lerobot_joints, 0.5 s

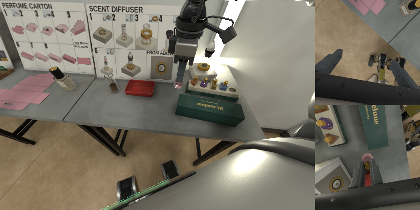R joints 125 52 -109 120 -67 88 8, 360 -197 133, 0 0 -100, -83 56 0, 13. L joints -26 132 37 82 126 -98 17, 431 367 255, 0 0 -100, 0 -100 0, 110. Torso joints 239. Base. Head -20 52. Camera 111 -26 346, 58 -21 -78, -34 -94 0
{"right_j1.pos": 125.3, "right_j2.pos": 52.3, "right_j3.pos": -108.9, "right_j4.pos": 119.7, "right_j5.pos": -67.2, "right_j6.pos": 88.2, "right_j7.pos": 7.5, "right_grip.pos": 11, "left_j1.pos": -26.2, "left_j2.pos": 131.8, "left_j3.pos": 37.2, "left_j4.pos": 81.9, "left_j5.pos": 126.2, "left_j6.pos": -97.8, "left_j7.pos": 17.3, "left_grip.pos": 100, "t1.pos": 239.5, "forward.pos": 0.0, "left.pos": 0.0, "turn_left.pos": 0.0, "pan.pos": -20.0, "tilt.pos": 51.5}

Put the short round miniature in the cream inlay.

{"right_j1.pos": 129.1, "right_j2.pos": 68.6, "right_j3.pos": -111.6, "right_j4.pos": 122.0, "right_j5.pos": -70.1, "right_j6.pos": 95.7, "right_j7.pos": -4.2, "right_grip.pos": 8, "left_j1.pos": -26.2, "left_j2.pos": 131.8, "left_j3.pos": 37.2, "left_j4.pos": 81.9, "left_j5.pos": 126.2, "left_j6.pos": -97.8, "left_j7.pos": 17.3, "left_grip.pos": 100, "t1.pos": 239.3, "forward.pos": 0.0, "left.pos": 0.0, "turn_left.pos": 0.0, "pan.pos": -19.8, "tilt.pos": 51.5}
